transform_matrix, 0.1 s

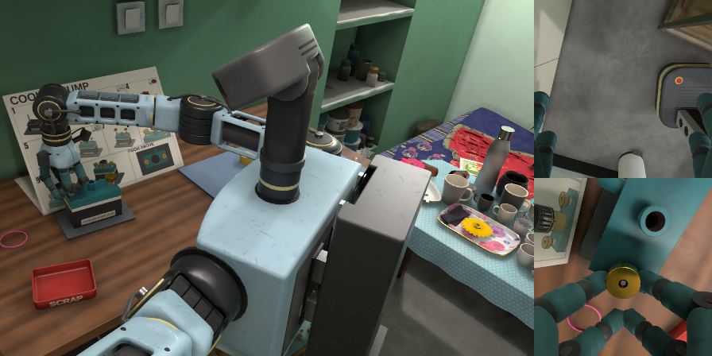R 609 -93 113, 0 0 -100, -100 1 0, 18, tips 18 -17 130, 19 18 131, -19 5 131, -19 -5 131. L 338 472 220, 0 0 -100, 0 -100 0, 112, tips 19 66 131, 19 -66 131, -19 -66 131, -19 66 131. Base. Camera -160 576 811, 32 -78 -55, -89 -44 11
right matrix: -0.015 -1.000 0.004 0.609 -1.000 0.014 -0.002 -0.093 0.002 -0.004 -1.000 0.113; gripper: 0.018; thumb: 0.018 -0.017 0.130; index: 0.019 0.018 0.131; middle: -0.019 0.005 0.131; ring: -0.019 -0.005 0.131
left matrix: 1.000 -0.001 -0.002 0.338 -0.001 -1.000 -0.003 0.472 -0.002 0.003 -1.000 0.220; gripper: 0.112; thumb: 0.019 0.066 0.131; index: 0.019 -0.066 0.131; middle: -0.019 -0.066 0.131; ring: -0.019 0.066 0.131
base: 0.000 0.000 0.000

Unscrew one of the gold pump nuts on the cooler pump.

right matrix: 0.185 -0.983 0.003 0.606 -0.983 -0.185 -0.002 -0.094 0.003 -0.002 -1.000 0.113; gripper: 0.003; thumb: 0.018 -0.003 0.126; index: 0.019 -0.005 0.121; middle: -0.019 -0.017 0.118; ring: -0.019 0.017 0.118
left matrix: 1.000 -0.001 -0.002 0.337 -0.001 -1.000 -0.003 0.472 -0.002 0.003 -1.000 0.221
